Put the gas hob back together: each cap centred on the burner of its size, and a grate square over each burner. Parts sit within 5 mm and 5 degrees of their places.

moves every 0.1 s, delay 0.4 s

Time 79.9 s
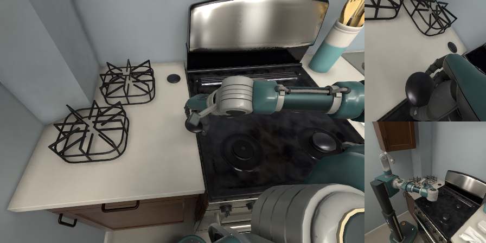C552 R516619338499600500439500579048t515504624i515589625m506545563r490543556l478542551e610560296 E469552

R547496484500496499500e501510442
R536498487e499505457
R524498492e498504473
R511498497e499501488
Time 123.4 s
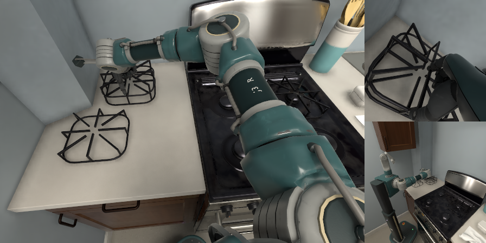C552 R444620388500600504489496599058t515500624i515603625m506543574r490540566l479539559e524551337 E469552

Rm500500497r500500497l500501498
Ri503454497m500500497r500501497l500500498
hold
R499499499m500500497r500501498l500501498
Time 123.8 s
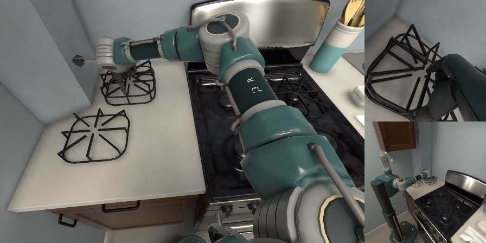C552 R444619388500600504489496599057t515498625i514596626m506543570r490540562l479539556e524550337 E469552

R500494499
R501488499
R501481498m500501498r500501498l500501499e503488499
R503477497
R508475496
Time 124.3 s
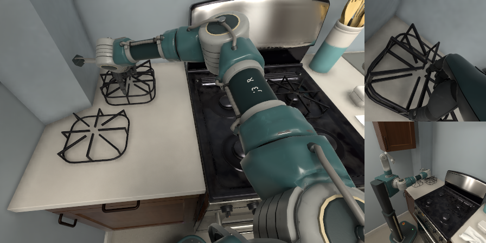C552 R444619388500600504489496599056t515498624i515596626m506543566r490541558l479539553e524550337 E469552

R515477493r499502499l500501499
R527482490501503500500
R539488486501507500500
R545493483501509500500
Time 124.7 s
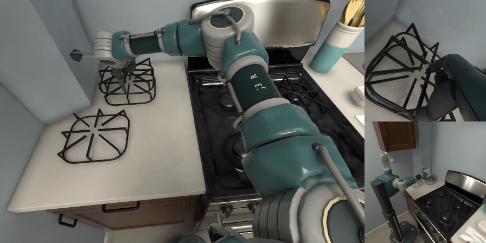C552 R444614388500600504489496599057t515498624i515596626m506544563r490542556l478541551e526547336 E469552

R547496481501510500500e536495497
R547498480500512499500e536495495
R547498479500513499500e535498494
R548499480501513499500e536500492
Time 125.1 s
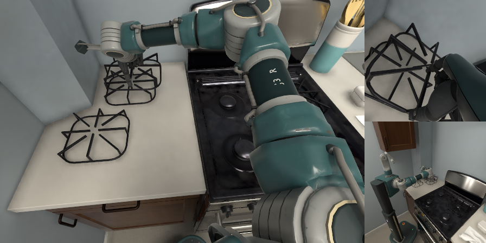C552 R455607385500600504493496600057t515498624i515596626m506545563r490543556l478542550e537543337 E469552

R548499481501513500500e537501490
R548498480500514500500e535502489
R548497479500514499500e534503488
R548497480500515499500e534504486
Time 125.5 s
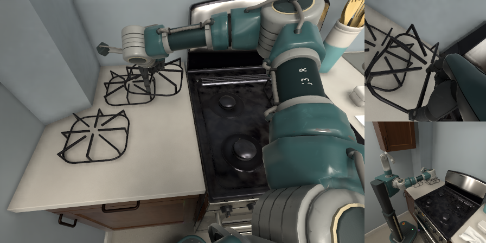C552 R475607377500600504510496599057t515498624i515596626m506545563r489543556l478542550e553541335 E469552

R548498481500515499500e535505484
R549499482501515499500
R548499482501515499500
R548499482500516499500
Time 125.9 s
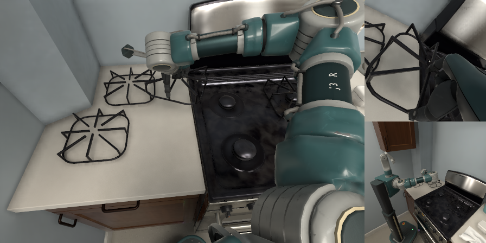C552 R495606370501600504529496596057t515498624i515596626m506545563r489543556l478542550e568542331 E469552

R548498483500516499500
R548498483500516499500
R549498483501515499500
R549498482501515499500
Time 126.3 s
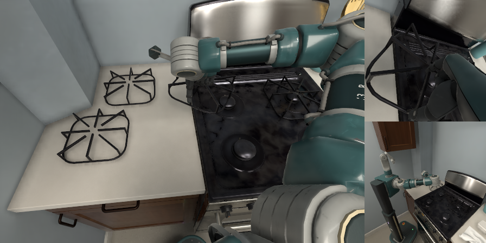C552 R516606363501600504549496587057t515498624i515596626m506545563r489543556l478542550e583545323 E469552

R550499480500516499500
R548499480500516499500
R547499481500515498500
R547499482501514498500e522521460
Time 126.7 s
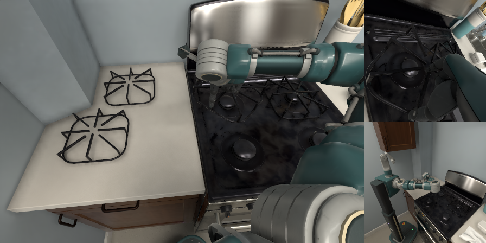C552 R536606357502600503567496574057t515498624i515596626m506545563r489543556l478542550e597551313 E469552

R548498481501514499500
R548498481500514499500e518516457
R548499481500514499500e515503458
R548499481500514499500e513495458
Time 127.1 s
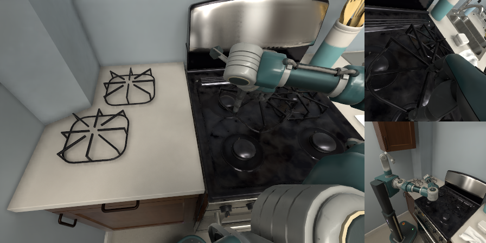C552 R557607350503600502582497557057t515498624i515596626m506545563r489543556l478542550e609558298 E469552

R548498481501513499500e510487459
R548499481501512498500e509480459
R547500481500512498500
R543503483500511499500
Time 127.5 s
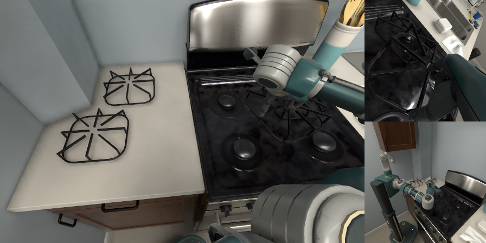C552 R577607343503600501592497540057t515498624i515596626m506545563r489543556l478542550e616564281 E469552

R538508486501509499500
R528513489500507499500
R518516493500505499500e499474494
R509518496e499475502
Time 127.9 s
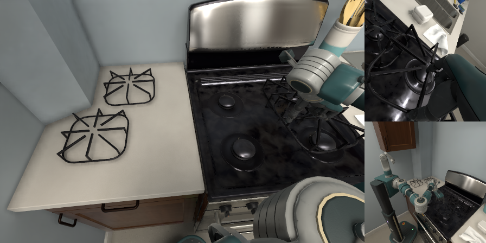C552 R598607336504600501597496522057t515498624i515596626m506545563r489543556l478542550e621558263 E469552

R504518498
R500518500
R500518499
R500516499
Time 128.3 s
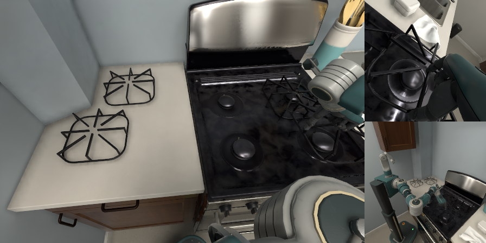C552 R610613332503600500599497512057t515498624i515596626m506545563r489543556l478542550e621554255 E469552

R500512499
R499506499
hold
hold
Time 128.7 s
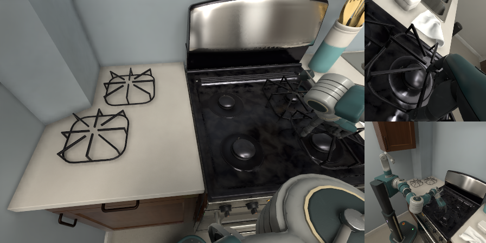C552 R612621332503600500599497511057t515498624i515596626m506545563r489543556l478542550e621552256 E469552

hold
R499498499500500498500
R499499499
R499504500
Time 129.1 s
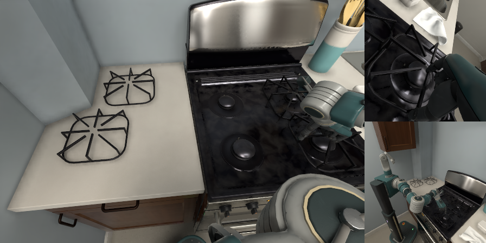C552 R612625331503600501599497511057t515498624i515596626m506545563r489543556l478542550e621552257 E469552

R499508502
R499510502
R499508500
R499506499
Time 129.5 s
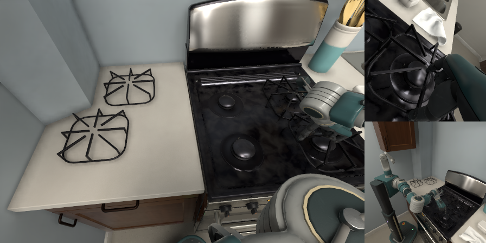C552 R612625331504600500599496511057t515498624i515596626m506545563r489543556l478542550e621552258 E469552

R499504499t502547495i502459499m500501500
R499502499t502540498i502467501
R499502500t501528500i501477502
Rt500509501i500492502m500499500
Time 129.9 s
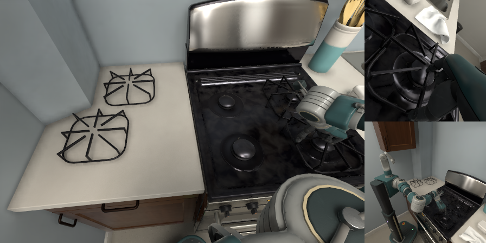C552 R612630332504600500599496511057t515498624i515596626m506545563r489543556l478542550e621552260 E469552

R500499500500501500500t500498500i499500500m500499500
Rt500498500i501500500
Rt500498500i501500500
hold
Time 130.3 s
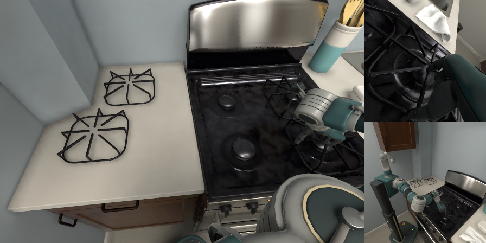C552 R612631332505600500599495511058t515498625i515597626m506545563r489543556l478542550e621552261 E469552

R498499500i499501500
hold
Rt500502501
Rt500501500
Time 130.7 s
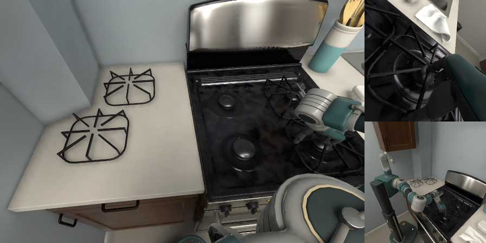C552 R613631332505600500599495510063t515493624i516599626m506544563r489543556l478542550e621552261 E469552

hold
R499500500
R499501501
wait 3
R499492500i501499500e500504497
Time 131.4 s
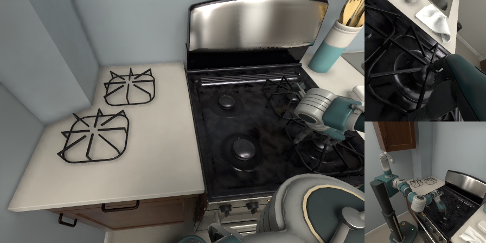C552 R613631332505600500599495511063t515494624i515600626m506544563r489543556l478542550e621552261 E469552

R498484500500499500500
R491474502500497500500
R481469505500494500500t501498500m500500502r500499501l500499501
R466476510500491500500t500497500i499502500m500499506r500499502l501497503
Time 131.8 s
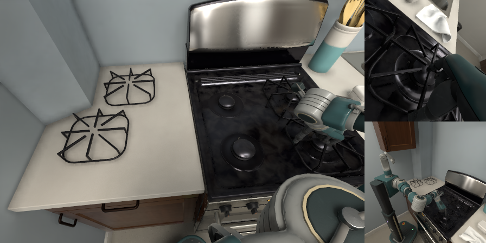C552 R613632332505600500599495511063t515494624i515600625m506544563r489543556l478542550e621552262 E469552

R453488515500489500500t500498500m500498507r500498506l500499504
R447496519500487500500t500499500i500502500m500499507r500499504l501499506
R446499520500486500500t500499500i500502500m500500505r500499506l501499505
R446500519500486500500m500501504r500499505l500500503
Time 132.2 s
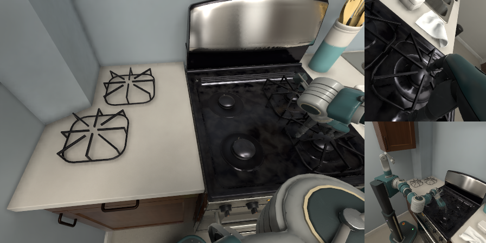C552 R609622334504600501599495515062t515494624i515599626m506544563r490543556l478542551e621552260 E469552

R447499518500486500500t500499500i500502500l500500502
R448499517500485500500l500500502
R448500517500484500500r500500501l501500501
R448501517500484500500t500499500i500501500l501500501
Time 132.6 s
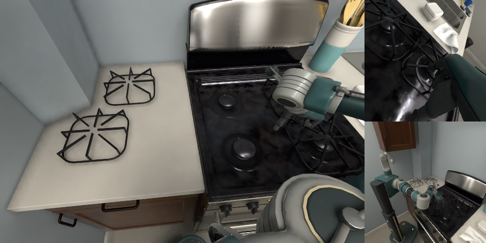C552 R589619340504600502595495532066t515491624i515601625m506543572r490541561l478540557e619553273 E469552

R449501518500484500500
R449501517500484500500i500502499
R449501516500483501500t500499500i500502500
R449500516500483501500e475503532
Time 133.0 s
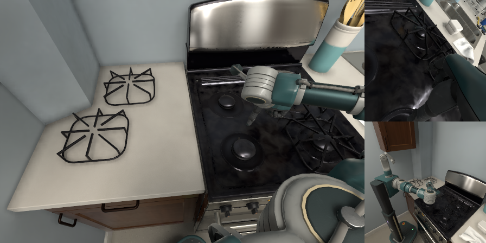C552 R567618348504600502585495552067t515490624i515602625m506544574r490540565l478539559e613555291 E469552

R449499517500483500500e472499532
R447498518501483500500e470500530
R446499517501483500500t500499500
R447500516500483501500i500502499
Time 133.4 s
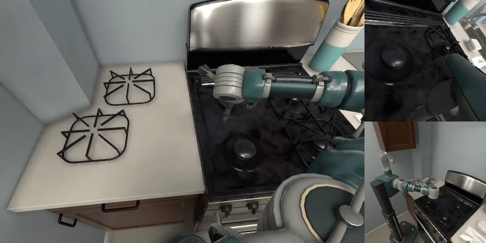C552 R546619355504600503571495571069t515489624i515604624m506544574r490540566l479539559e602558307 E469552

R449500517500484501500
R450499517500484501500
R450499516501484500500e467499519
R449499516501484500500
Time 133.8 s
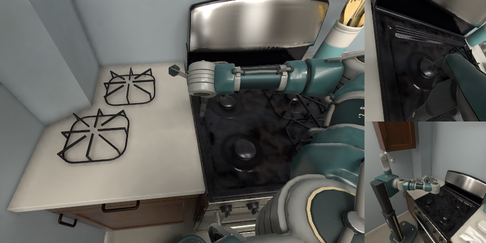C552 R524620362503600504551495586070t515489623i515604624m506544574r490540566l479539559e589559320 E469552

R448499516501485501500
R448499516500485501500
R449499517500486501500
R448498517500487500500e461499511
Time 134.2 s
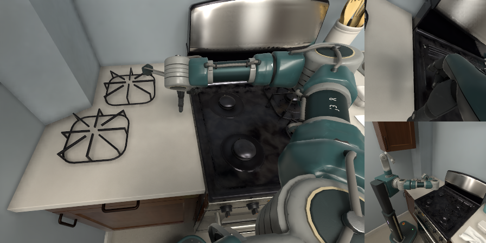C552 R502620369502600504530496595070t515488623i515602625m506544574r490540566l479539559e575560329 E469552

R448498516501487500500
R447498516501488501500
R449499516501489501500
R450501516
